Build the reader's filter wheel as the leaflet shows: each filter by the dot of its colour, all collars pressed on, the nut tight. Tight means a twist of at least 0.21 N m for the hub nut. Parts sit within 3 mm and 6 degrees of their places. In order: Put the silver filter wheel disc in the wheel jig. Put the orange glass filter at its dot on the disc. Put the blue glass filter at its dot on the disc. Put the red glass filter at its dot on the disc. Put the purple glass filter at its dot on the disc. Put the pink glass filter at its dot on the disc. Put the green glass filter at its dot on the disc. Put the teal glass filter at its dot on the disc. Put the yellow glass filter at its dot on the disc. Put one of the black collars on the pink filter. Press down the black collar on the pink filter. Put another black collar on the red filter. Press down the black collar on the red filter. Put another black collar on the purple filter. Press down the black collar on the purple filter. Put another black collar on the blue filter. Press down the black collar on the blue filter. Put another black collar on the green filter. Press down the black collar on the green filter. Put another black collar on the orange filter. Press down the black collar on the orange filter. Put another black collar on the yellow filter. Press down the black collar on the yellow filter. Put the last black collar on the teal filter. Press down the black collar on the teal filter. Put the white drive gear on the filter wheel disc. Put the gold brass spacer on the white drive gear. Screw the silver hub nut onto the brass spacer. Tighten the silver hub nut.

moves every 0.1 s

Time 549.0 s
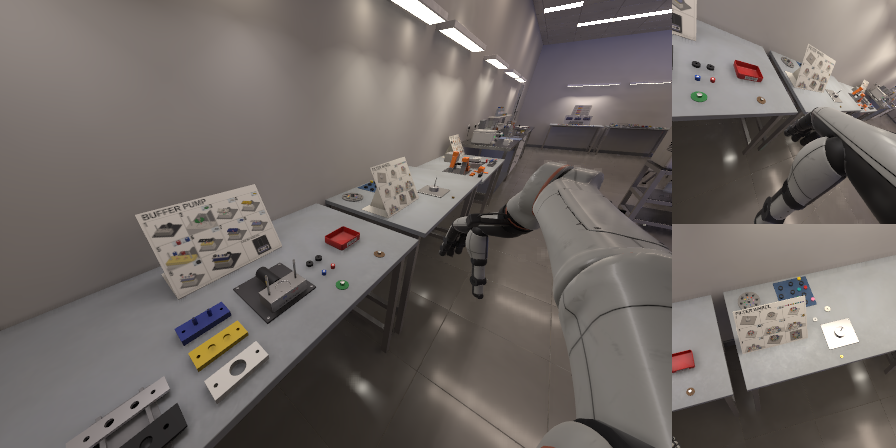C527 R582594367500600500497500600136t521485675i530648677m506649678r482650673l460647646e532539248

hold
R500498500
R500495500e500495500
R500491499e500490500
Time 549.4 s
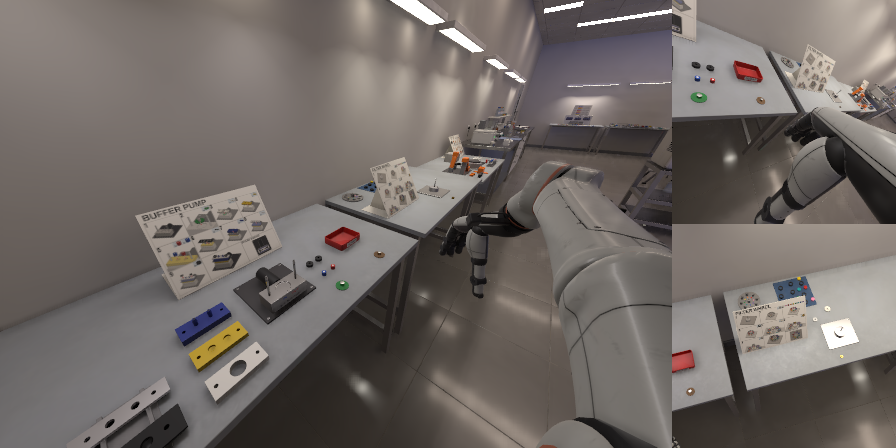C527 R582594367500600500497500600136t521485675i530648677m506649678r482650673l460647646e532539248

R500486499e500485500
R500481500e500482500
R500477500e500480500
R500475500e500480500
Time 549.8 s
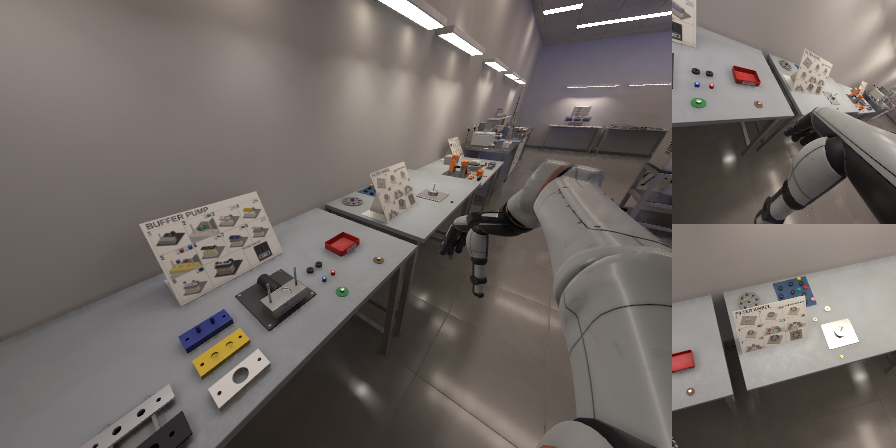C527 R582593367500600500497500600136t521485675i530648677m506649678r482650673l460647646e532540248

R500476500e500480500
R500477500e500480500
R500482499e500481500
R500481499e500480500
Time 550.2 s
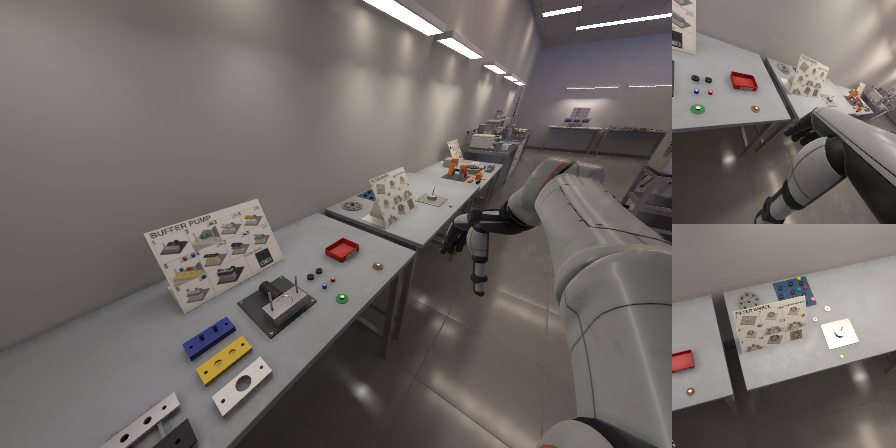C527 R582592367500600500497500600136t521485675i530648677m506649678r482650673l460647646e532540248

R500480500e500480500
R500479500e500480500
R500479500e500480500
R500480499e500480500
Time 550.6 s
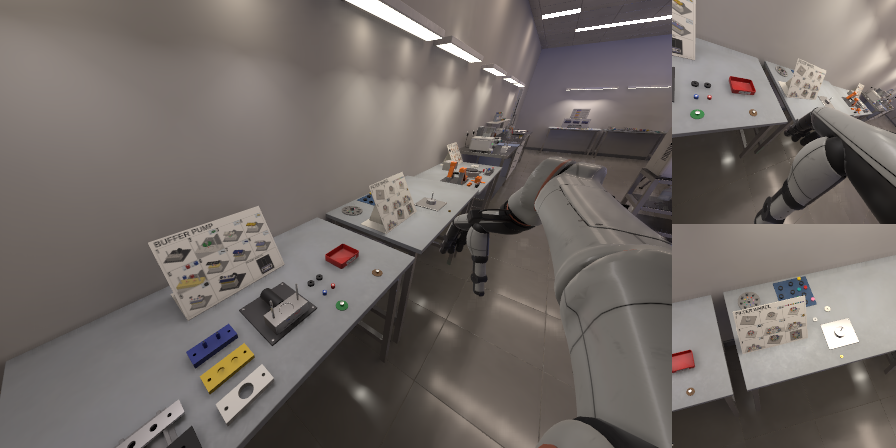C527 R582592367500600500497500600136t521485675i530648677m506649678r482650673l460647646e532540248

R500481499e500480500
R500480500e500480500
R500479500e500480500
R500479500e500480500
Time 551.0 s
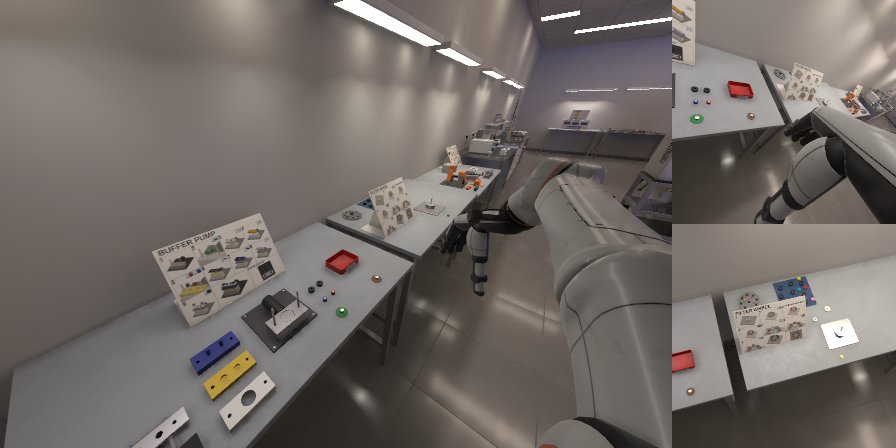C527 R582592367500600500497500600136t521485675i530648677m506649678r482650673l460647646e532540248

R500481499e500480500
R500480499e500479500
R500480500e500479500
R500479500e500480500
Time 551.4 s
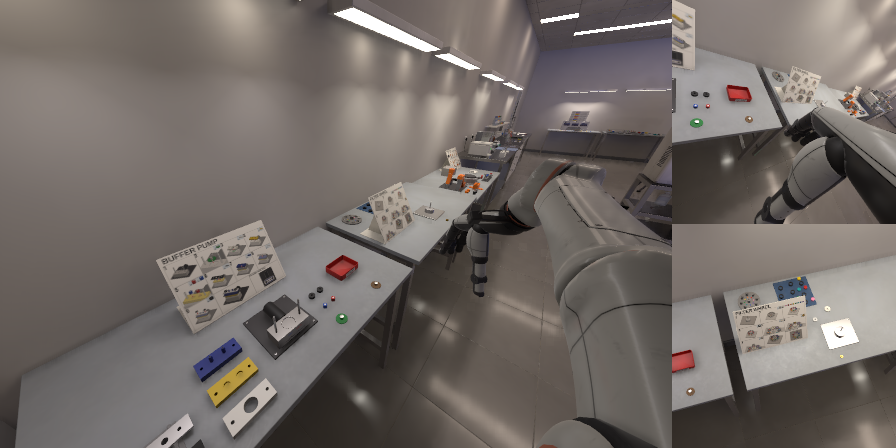C527 R582592367500600500497500600136t521485675i530648677m506649678r482650673l460647646e532540248

R500480500e500480500
R500479499e500480500
R500478500e500479500
R500479500e500479500
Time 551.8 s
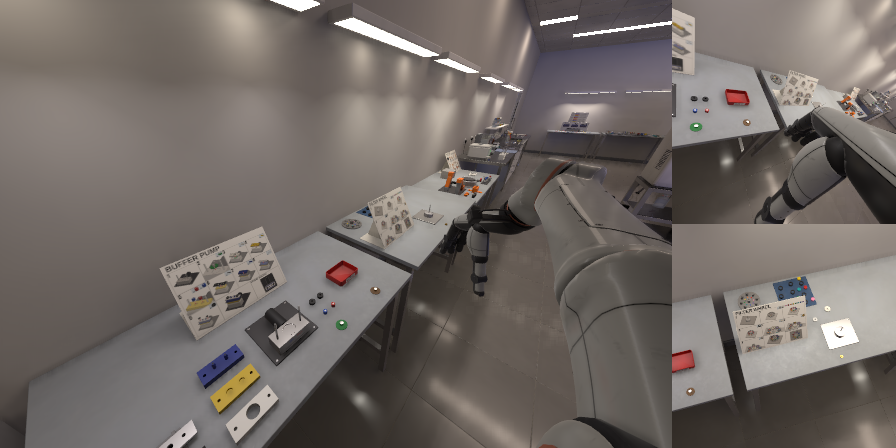C527 R582592368500600500497500600136t521485675i530648677m506649678r482650673l460647646e532540248

R500481499e500480500
R500483499e500480500
R500487500e500482500
R500493500e500489500
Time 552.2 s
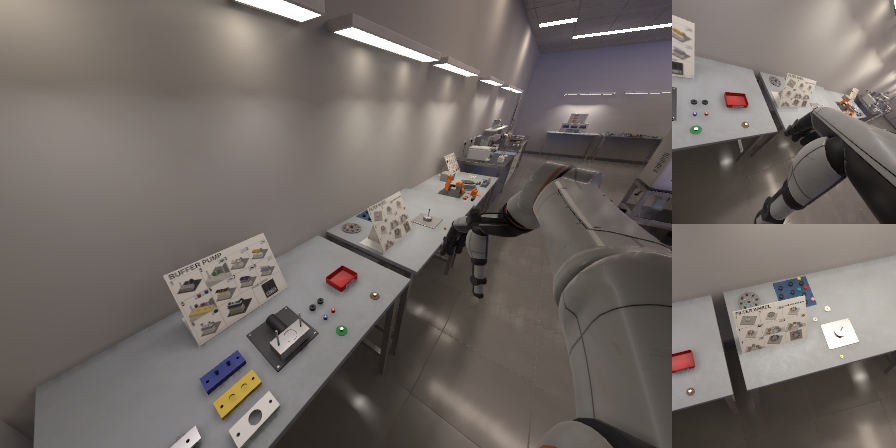C527 R582594368500600500497500600136t521485675i530648677m506649678r482650673l460647646e532539248

hold
R500499499
hold
hold
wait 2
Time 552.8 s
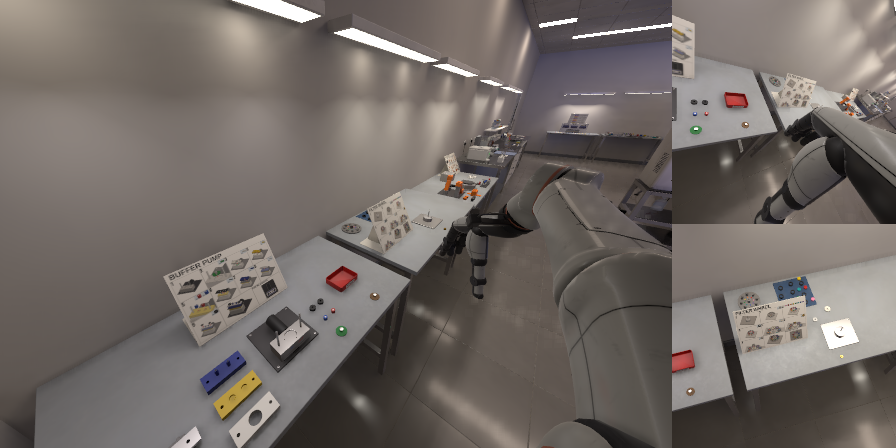C527 R582594367500600500497500600136t521485675i530648677m506649678r482650673l460647646e532539247

B501498501
B503495502
B506491503
B508488504
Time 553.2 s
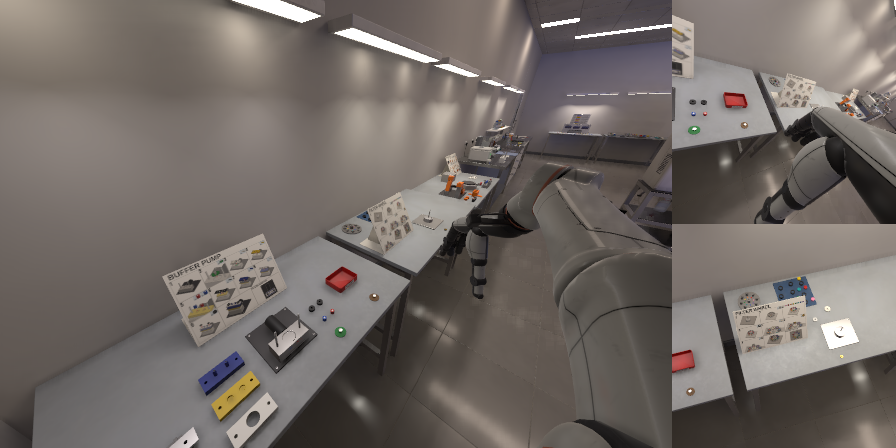C527 R582594367500600500497500600136t521484675i530648677m506649678r482650673l460647646e532539247

B510485506
B511482507
B513478508
B516475509
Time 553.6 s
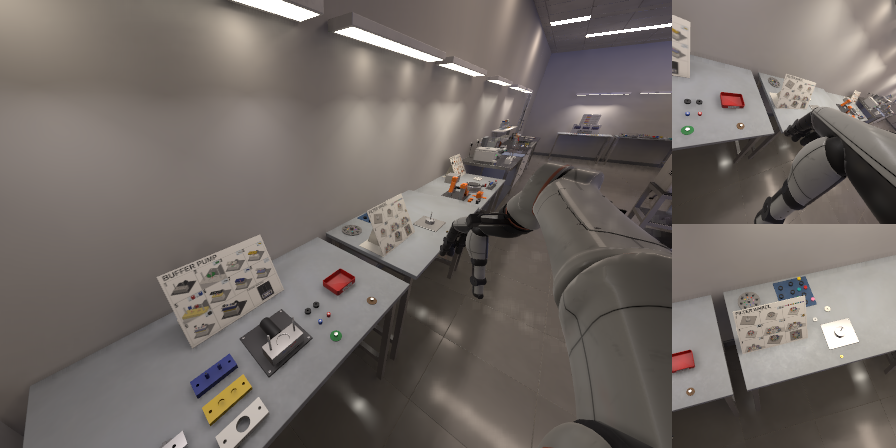C527 R582594367500600500497500600136t521484675i530648677m506649678r482650673l460647646e532539248

B518472510
B520469512
B522466513
B524463514
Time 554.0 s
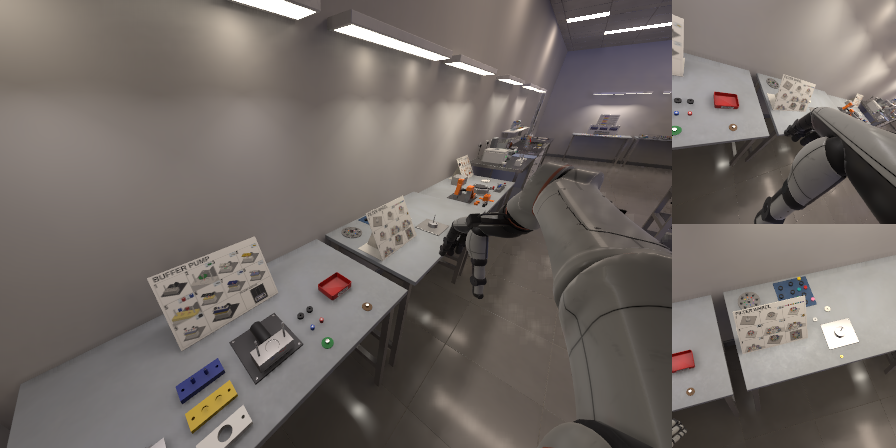C527 R582594367500600500497500600136t521484675i530648677m506649678r482650673l460647646e532539248

B525461515
B527457516
B528455516
B530453517
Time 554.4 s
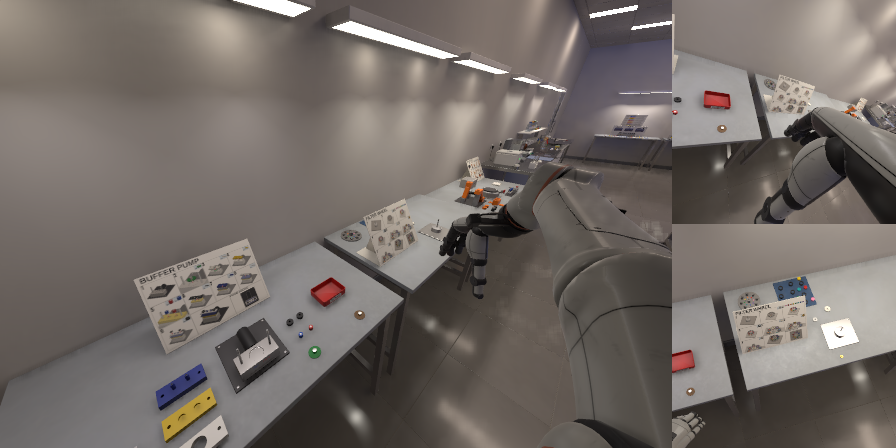C527 R582594367500600500497500600136t521484675i530648677m506649678r482650673l460647646e530539246

R500499500 B532451519
B533449520
B535447520
B535446520
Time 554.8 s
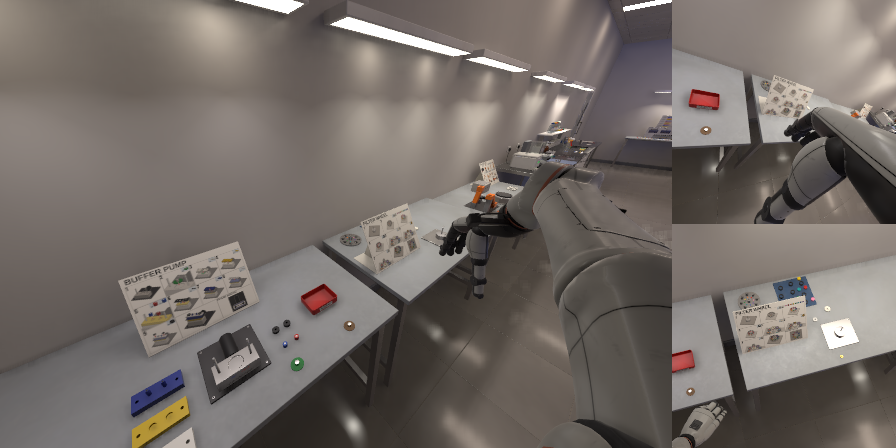C527 R582594367500600500497500600136t521484675i530648677m506649678r482650673l460647646e529539246

B536445521
B537442522
B539440523
B538441522
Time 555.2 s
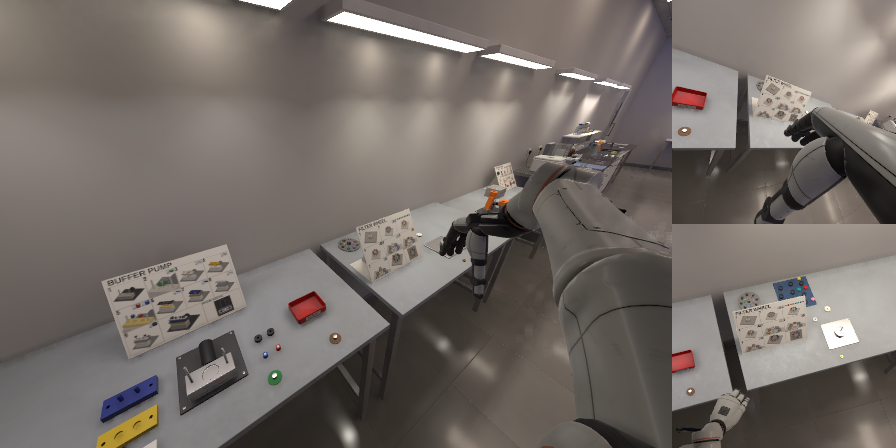C527 R582594367500600500497500600136t521484675i530648677m506649678r482650673l460647646e529539246

B540439523
B540440523
B541438524
B540438523
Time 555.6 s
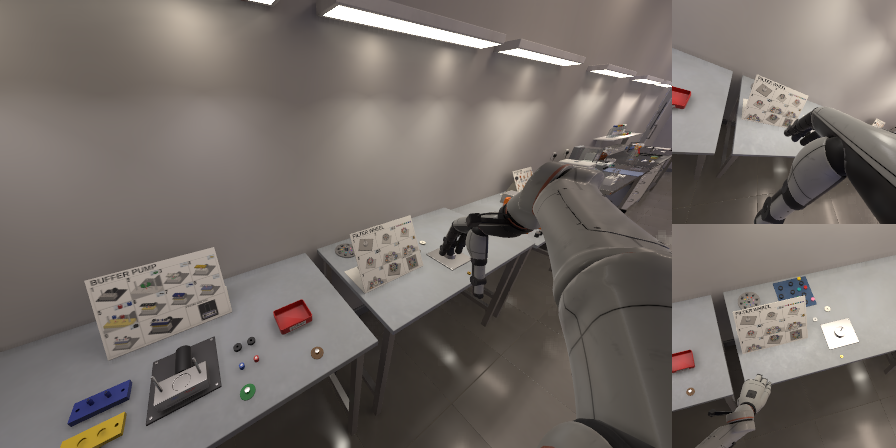C527 R582594367500600500497500600136t521484675i530648677m506649678r482650673l460647646e532539247

B540438523
B540438523
B541438524
B541437524
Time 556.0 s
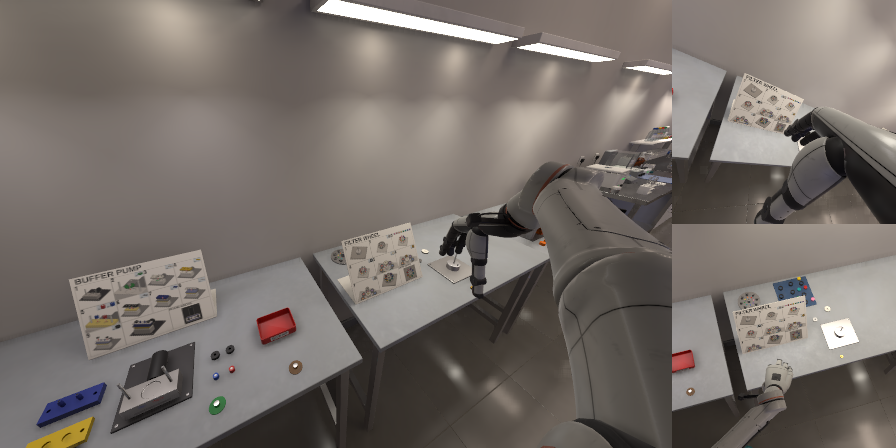C527 R582594367500600500497500600136t521484675i530648677m506649678r482650673l460647646e529539245

B540438523
B539440523
B538441523
B538441522
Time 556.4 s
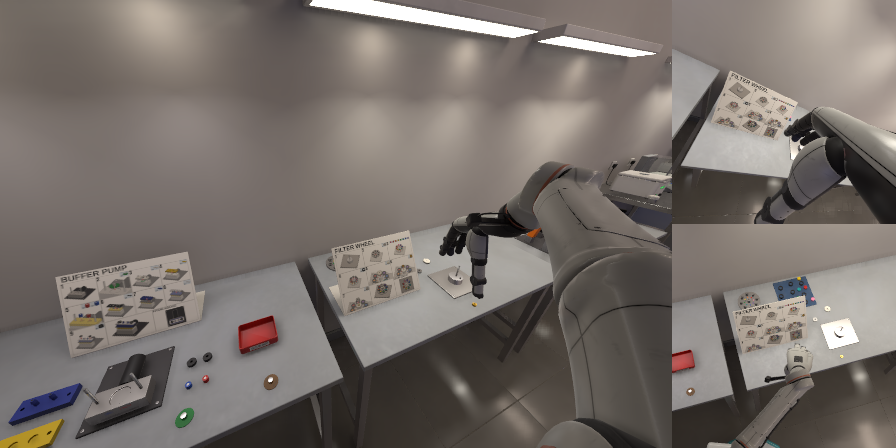C527 R582594367500600500497500600136t521484675i530648677m506649678r482650673l460647646e529539246

B538442521
B537444521
B536445521
B535446520
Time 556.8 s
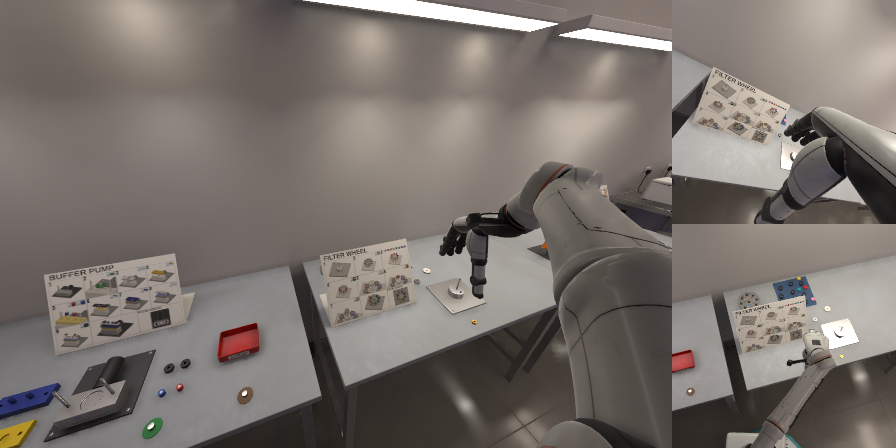C527 R582594367500600500497500600136t521484675i530648677m506649678r482650673l460647646e529539246

B533448520
B531452519
B530454517
B529455517
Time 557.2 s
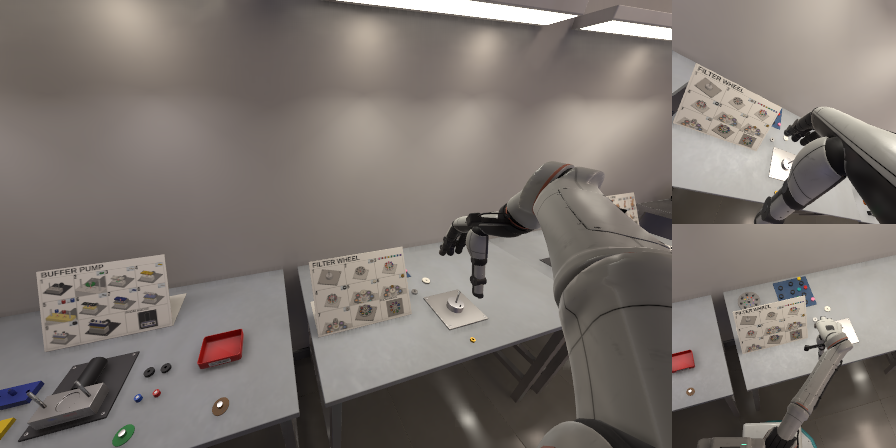C527 R582594367500600500497500600136t521484675i530648677m506649678r482650673l460647646e530539246

B527458516
B526460515
B523463513
B521466513
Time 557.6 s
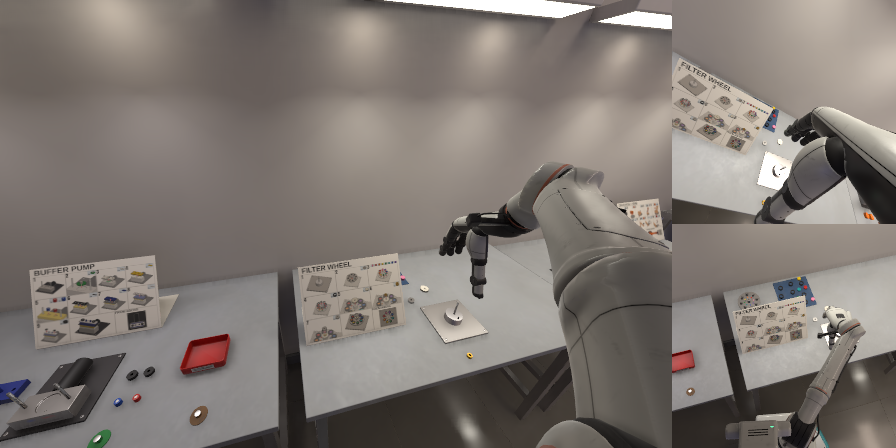C527 R582594367500600500497500600136t521484675i530648677m506649678r482650673l460647646e530539246

B520469512
B518472511
B516475509
B514478508
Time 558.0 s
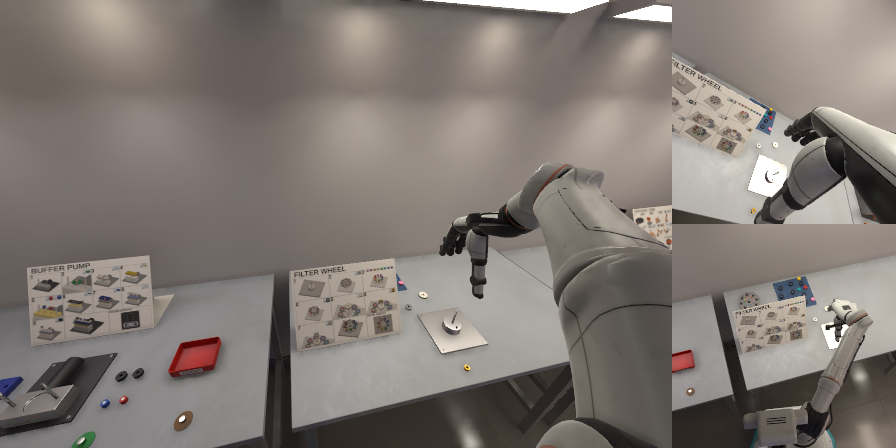C527 R582594367500600500497500600136t521484675i530648677m506649678r482650673l460647646e531539247

B512481507
B509485506
B507488505
B505491503
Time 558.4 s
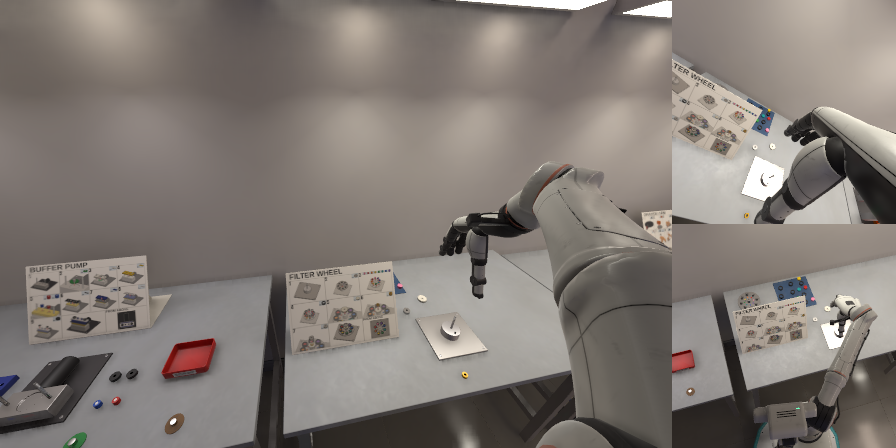C527 R582594367500600500497500600136t521484675i530648677m506649678r482650673l460647646e532539247

B504495502
hold
hold
hold
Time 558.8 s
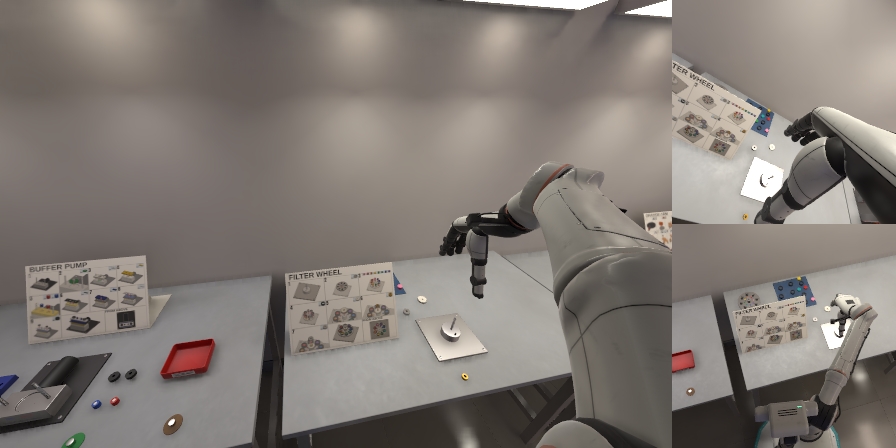C527 R582594367500600500497500600136t521484675i530648677m506649678r482650673l460647646e532539248

hold
hold
hold
B507497500
B518491500
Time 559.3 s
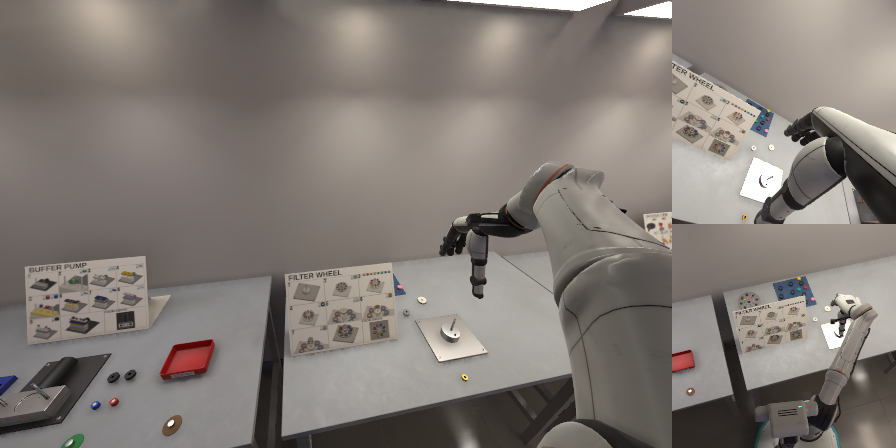C527 R582593368500600501497499600136t521484675i530648677m506649678r482650673l460647646e532539247

B530484501
B541478501
B548475501
B551473501
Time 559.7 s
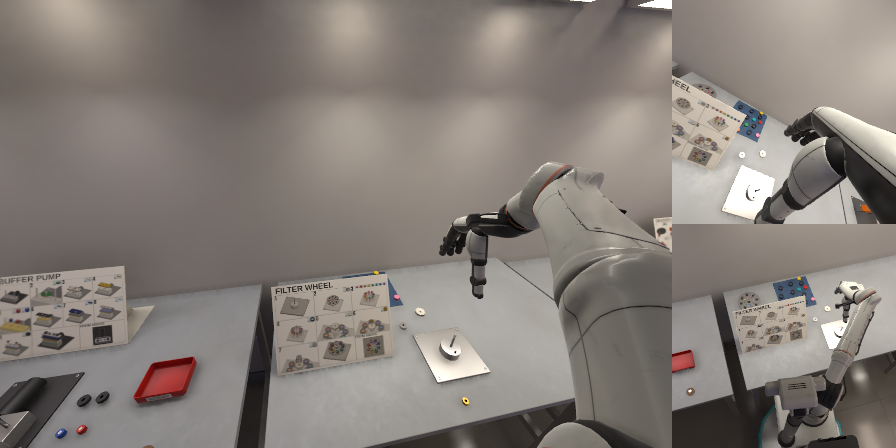C527 R582594367500600500497500600136t521484675i530648677m506649678r482650673l460647646e531539245

B553472501
B550474500
B545477500
B536481501
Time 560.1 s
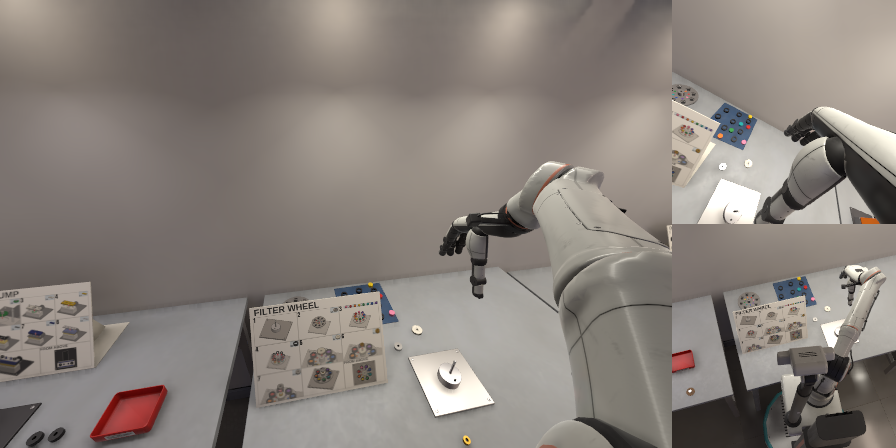C528 R582594367500600500497500600136t521484675i530648677m506649678r482650673l460647646e531539245

B525487501
B513493500
hold
hold
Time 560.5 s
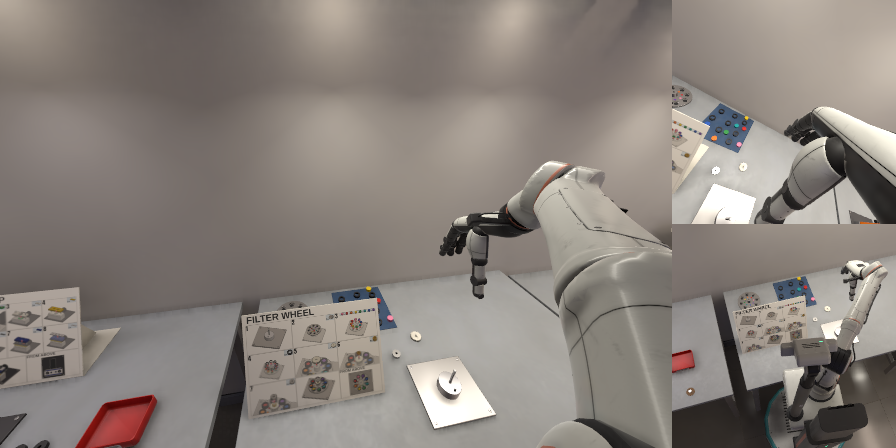C527 R582594367500600500497500600136t521484675i530648677m506649678r482650673l460647646e532539247

hold
hold
hold
hold
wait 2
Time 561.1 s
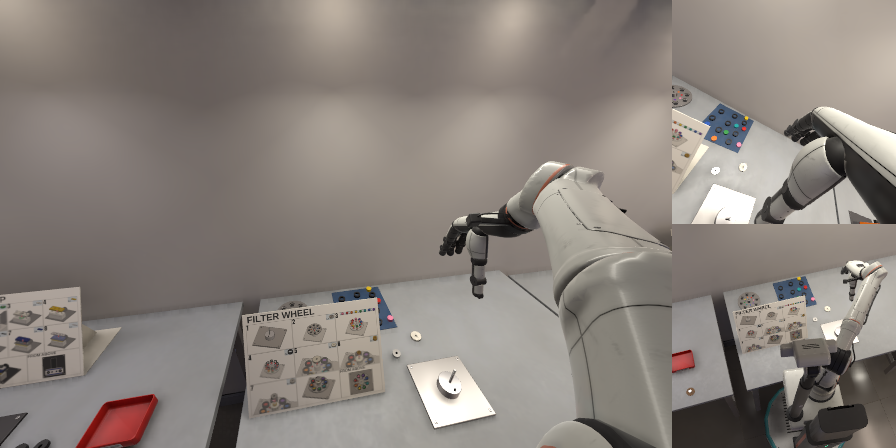C527 R582594367500600500497500600136t521484675i530648677m506649678r482650673l460647646e532539248

Ri501500500m501500500r500485502l500497502
Ri503500500m502500500r501441491l502469509
Rm503500500r502416458l509424494
Ri503501500r503428424l511413455
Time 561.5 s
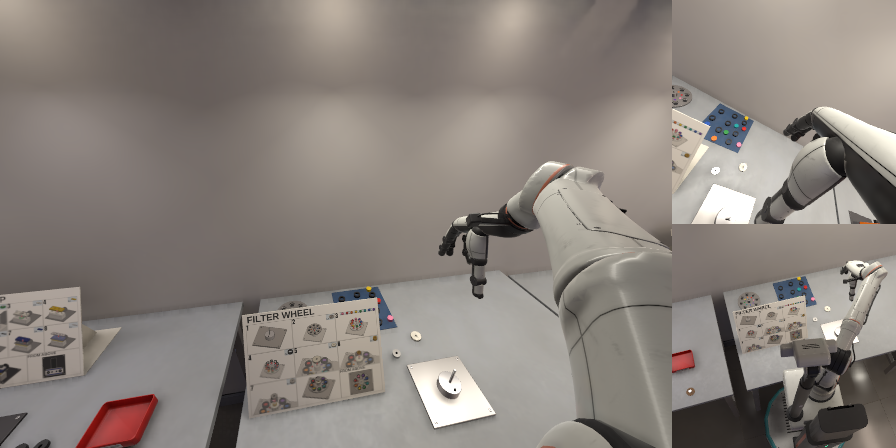C527 R582594367500600500497500600136t521484675i533648677m508649678r484574648l466590650e532539247

Rr501467433l506445432
Rr501493469l502484451
Rr501500496l501501481
Ri500499500r501500496l501501494
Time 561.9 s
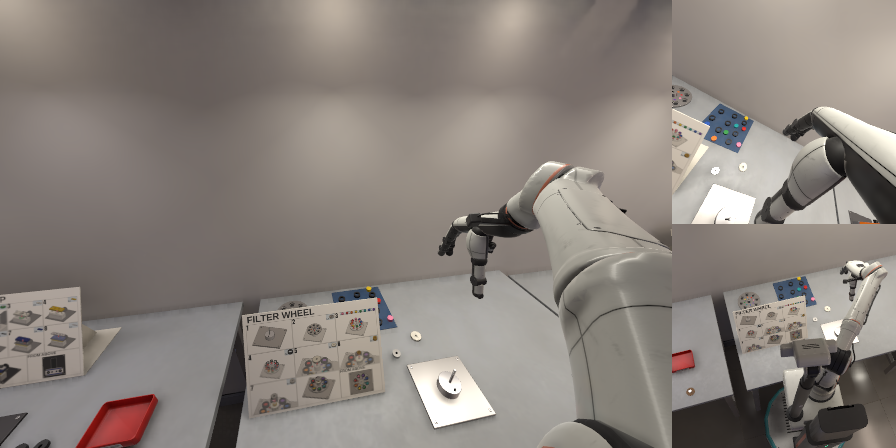C527 R582594367500600500497500600136t521484675i534648677m509649678r486556599l470554590e532539247

R498501504500501500500t500506502i500494501m500494500l501501495
R494502510500502500500t500511502i500489501m500488500l500501496
R487506520500503500500t500511501i500493499m500488500
R480510531500505500500t500511500i500496498m500488500
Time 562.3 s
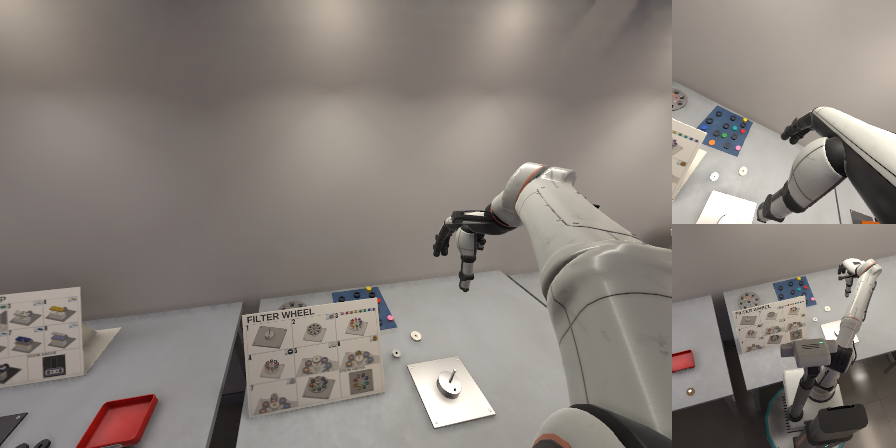C527 R578596374500600499501501600119t522496677i533635679m509637678r486556594l470556585e534538249

R475513537500507500500t500509499i500494498m500488500
R472516539501508499500t500511500i500489500m500488500
R469519538502508499500t500512500i500488500m500488500
R468522536502508500500t500512500i500487500m500488500
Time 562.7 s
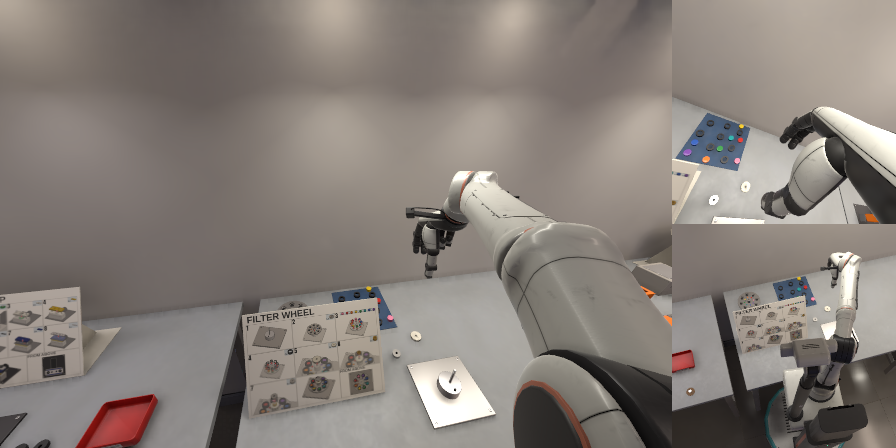C527 R565604391500600499514501599092t522509677i533623678m509622678r486556594l470556585e538538257

R467524534502508500500t500511500i500488500m500488500
R468526531502508500500t500510500i500488500m500488500
R466528530502508500500t500510500i500488500m500488500
R467529527501508500500t500510500i500488500m500488500
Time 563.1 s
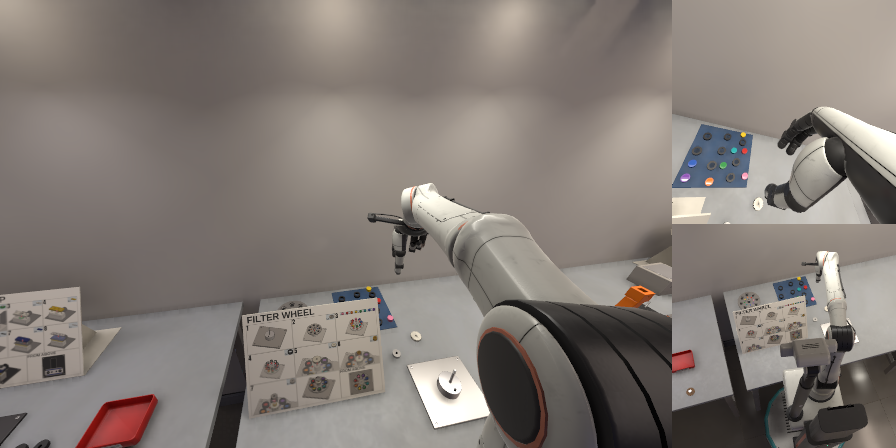C527 R552614403500600499524501597067t522520677i533610678m509609678r486556594l470556585e540539268

R466530524501508500500t500509500i500495500m500495500
R465533523502508500500t500509500i500495500m500496500
R465533521502507500500t500502500m500497500r500501500l500500499
R464533519501507500500t501512498i499491499m500491498r500501497l500500497
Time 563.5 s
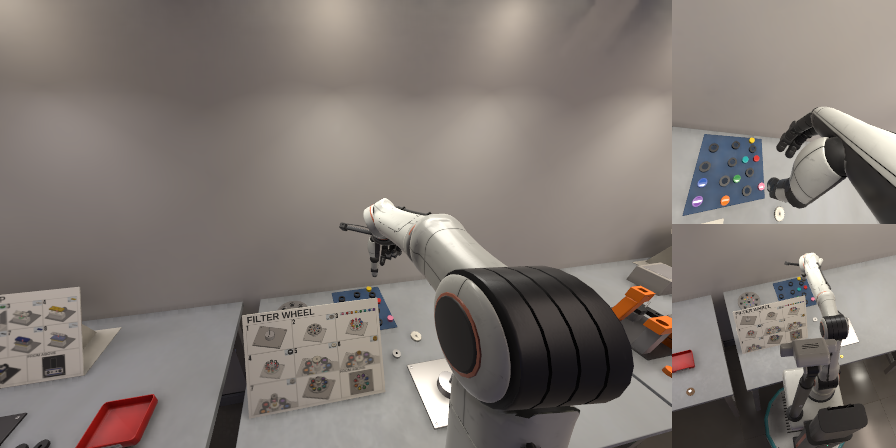C527 R537629414500600499536501593049t522531677i533602678m509601678r486557594l470556585e537541280

R464533516501508500500t500502500i500498500m500499500r500501500l501500500
R463533514501508500500t500509498i500496499m500497499r500500499l501500499
R462533513501507500500t499497501i501503501m500504501r500500502l501500502
R462533511501507500500l500500501
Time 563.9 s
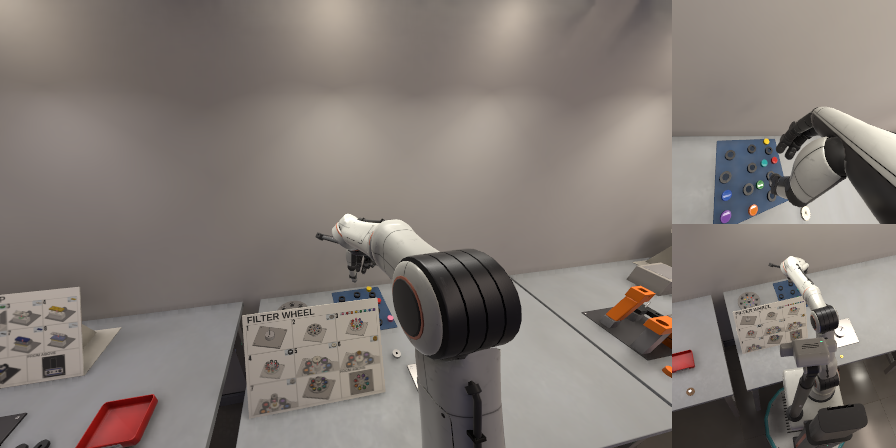C527 R518646421500600499548501588041t522536676i534598678m509598677r486557593l470556584e531546293

R461533509501508500500
R460532507501508500500i500501500
R459532505501507500500t500499500
R459531503500507500500
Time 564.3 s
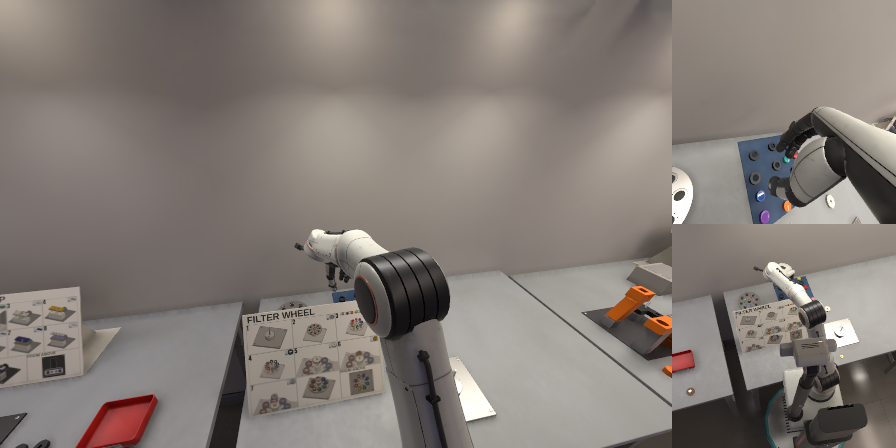C527 R500660424501600500559500581045t521533677i534600678m509600678r486557594l470556585e521554304

R459529501500508500500
R457528500501508501500
R456526498501507501500
R455525496500507500500
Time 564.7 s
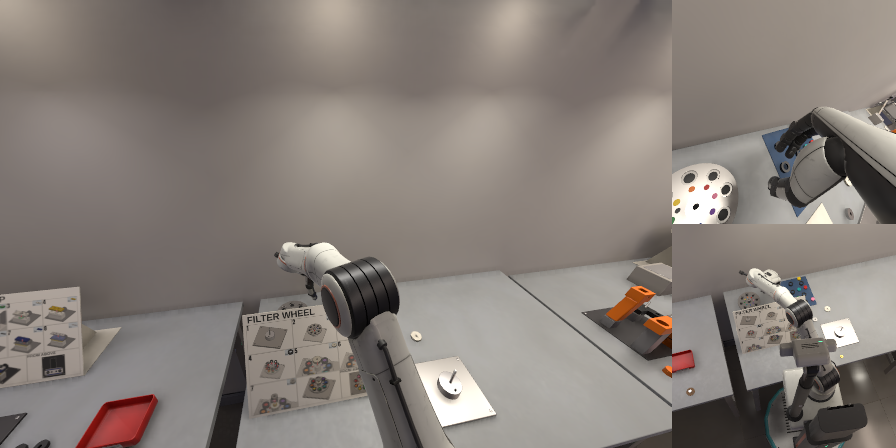C527 R481673424500600500568500573046t521533677i534600678m509600678r486557594l470556585e509564313

R454522493500508500500
R453520491500508500500
R455516490500507501500
R456514489500507501500
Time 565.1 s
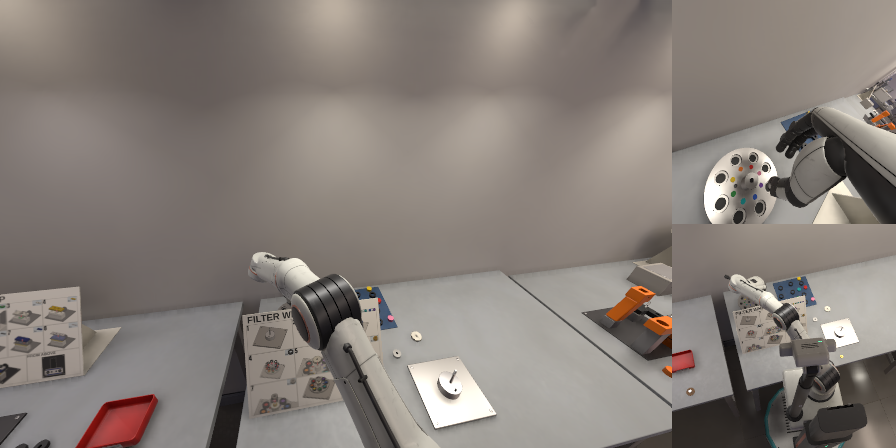C527 R460682420500600500577500564046t521533677i534600678m509600678r486557594l470556585e497577317

R465510491500505500500
R475507492500503501500
R488503496500502501500
R497500498
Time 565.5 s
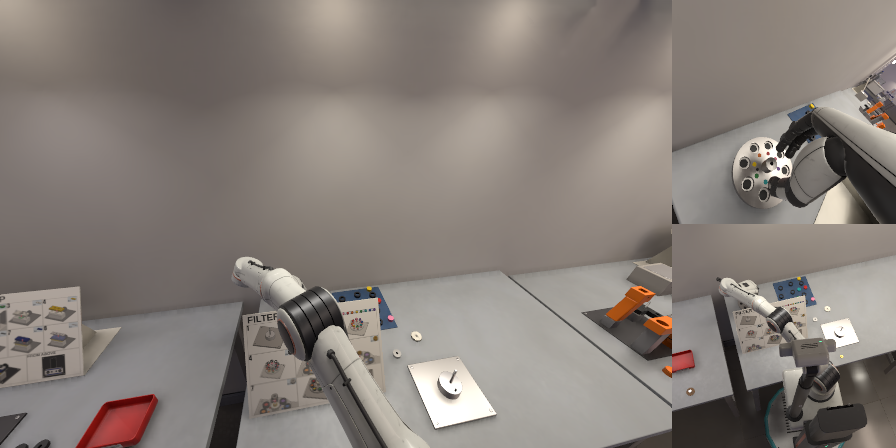C527 R450685418501600500580499560046t521533677i534600678m509600678r486557594l470556585e489586318

hold
hold
hold
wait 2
R502497499
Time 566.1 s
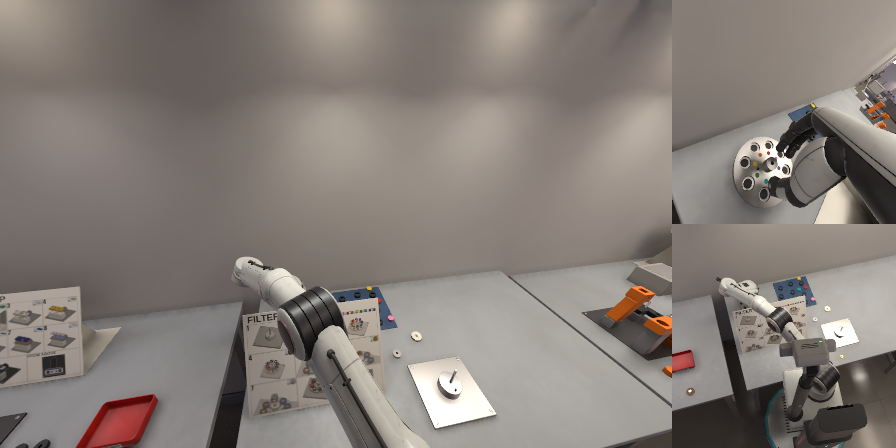C527 R450685418500600500580500560046t521533677i534600678m509600678r486557594l470556585e489586318

hold
hold
hold
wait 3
R503505502t500502500i500498500m500499500
